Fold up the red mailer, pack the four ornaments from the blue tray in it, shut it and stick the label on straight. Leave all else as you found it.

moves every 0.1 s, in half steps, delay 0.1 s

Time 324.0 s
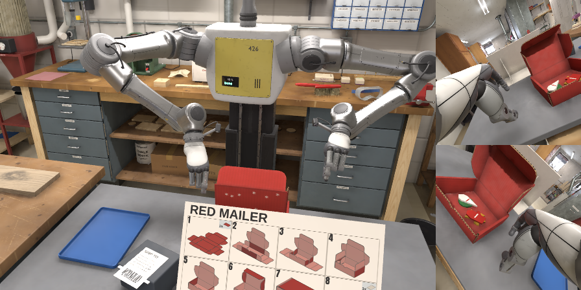C525 R487654498501600500512500401026t515521622i517580624m507547580r489544572e409554535 L584641497474589463518542589034t513484634i516414636m507453581r489456572e678573565

R499464502e503464497 L499462504e500466500
R499454502e502454499 L501452504e500454500
R499448504e501452502 L501448502e499450496
R499448502e500454500 L499450502e500452494
R499452502e500456500 L499454502e499456496
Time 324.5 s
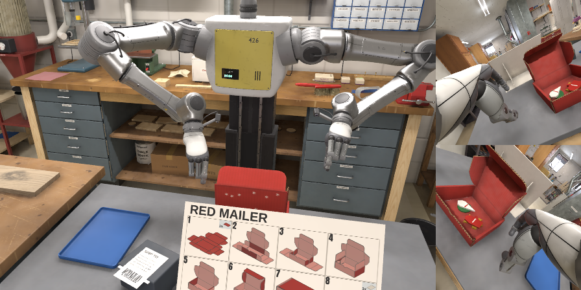C525 R487644498501600500512500401026t515521622i517580624m507547580r489544572e409544536 L584631497474589463518542589034t513484634i516414636m507453581r489456572e678562565

R499458502e502458499 L499456502e500460500
R499464502e502464499 L499462502e500466500
R499464502e500466500 L499464504e499468498
R499464502e500468500 L499464502e499468498
R499462504e501464498 L499462502e500466500
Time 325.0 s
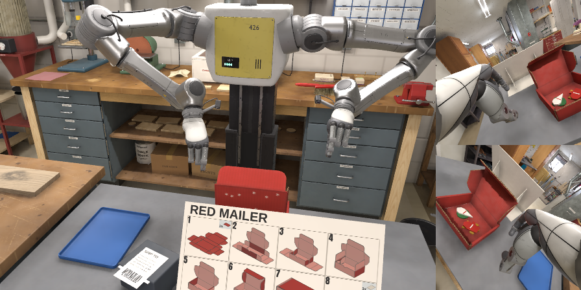C525 R487632498501600500512500401026t515521622i517580624m507547580r489544572e409533536 L584620497474589463518542589034t513484634i516414636m507453581r489456572e678551565

R499458504e501460498 L499456502e500462500
R499462502e501462498 L499460504e500466500
R499472502e503472497 L499472504e499478502
Re501486498
hold
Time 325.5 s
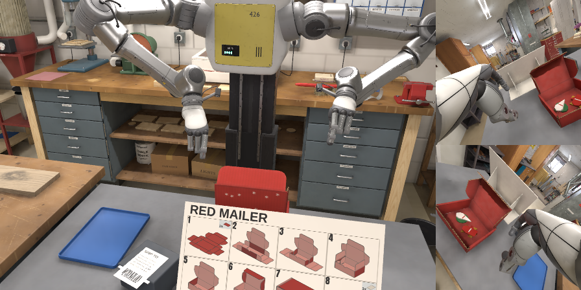C525 R487623499501600500511500401026t515521622i517580624m507547580r489544572e409523535 L584610497474589463518542589034t513484634i516414636m507453581r489456572e678542565

hold
hold
L499496502
hold
Lt500503500i500497500m500500503
Lt498510501i503488501m499499519r500502512
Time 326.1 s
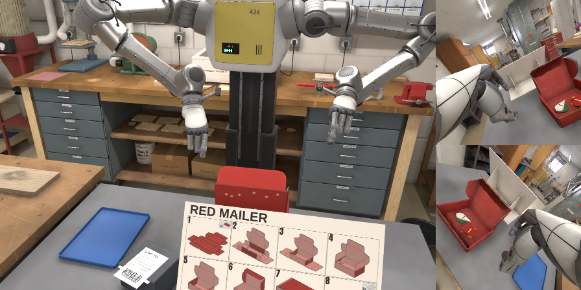C525 R487623498501600500511500401026t515521622i517580624m507547580r489544572e409523535 L584610497474589463518542589034t513484634i516414636m507453581r489456572e678542565

Lt497519500i505480500m498479542r499495536
Lt497520499i506480499m499444547r497458556
Lt498516498i505489499m501445530r501438544
Li504494499m502465509r500449519
Lm501483500r500475501
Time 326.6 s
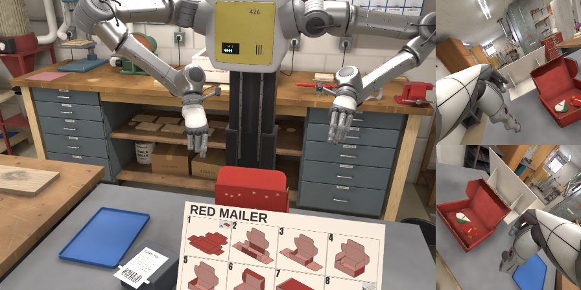C525 R487623498501600500511500401026t515521622i517580624m507547580r489544572e409522535 L584610497474589463518542589094t509507634i523390635m505405635r489419631e678542565

Lm500490500r500485498
L496496499t500497500i500501500m500499500r500495499
L478494475506500498500t501495500i500505500r500499499
L458492447513500496500t500493502i500502501r500504500
L446494434515500496500t500498500i500496498r500500499
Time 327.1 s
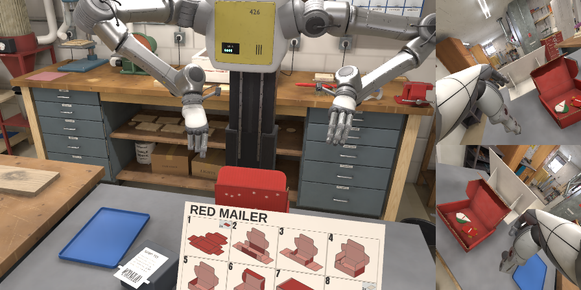C525 R487623499501600500511500401026t515521622i517580624m507547580r489544572e409522535 L582610494474590464518541589099t509507633i525393636m506391635r489391632e677544563

L445494430515500496500t501496500i500497498m500504500r500502500e463542411
L446492432517500495500t501494499i500502499m500505500r500505500e459528406
L449488437517500495500t501496500i500505499m500506500r500507500e456520410
L450488439515500496500t501495500m500507500r500508500e454518415
L448488440515500496500t501494500i500502498m500509500
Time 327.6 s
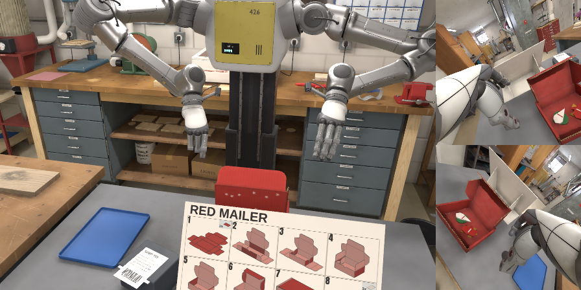C525 R487623498501600500511500401026t515521622i517580624m507547580r489544572e409522535 L568609476478595480520524595085t510499634i524398638m506397635r489397631e668554540

L441490444515500496500t501491500i500503499m500510500r500505500
L431490453515500496500t501495500i500507499m500505500r500505500
L421490464517500495500t501496500i500509500m500505500r500505500
L415490472517500495500t501496500i500510500m500505500r500505500
L412494475517500495500t501496500i500505500m500505500r500505500
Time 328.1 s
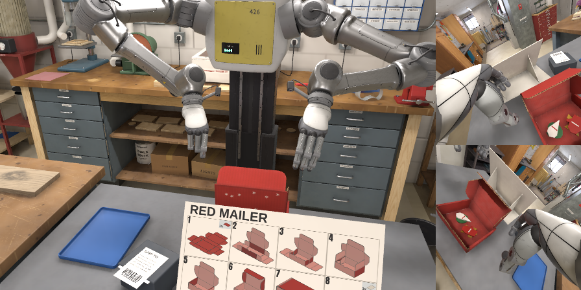C525 R487623498501600500511500401026t515521622i517580624m507547580r489544572e409522535 L551608462482598496521508598067t512491634i524407635m506409635r489406631e651559517

L412498477518500497500t501496500i500504500m500505500r500505500e409510428
L416502480516500498500t501496500i501503500m500503500r500505500e412506437
L420504483513500496500i500502500m500501500
L431516492510500497500t501489499i500506499m500503499
L444526501506500498500t500499500i500501500m500501500
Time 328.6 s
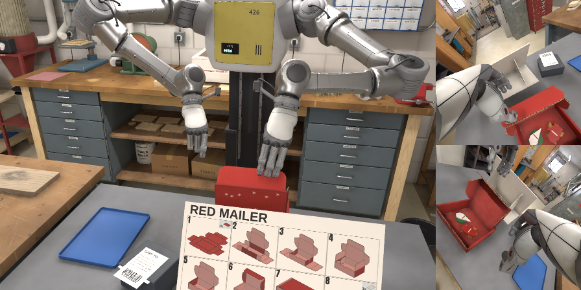C525 R487623498501600500511500401026t515521622i517580624m507547580r489544572e409522535 L528609455486598513521490597053t513484634i525415636m506415635r489414631e628562499

L468518505502498499500m500499500
L489506505m500499501
L499498504501500502500
hold
hold
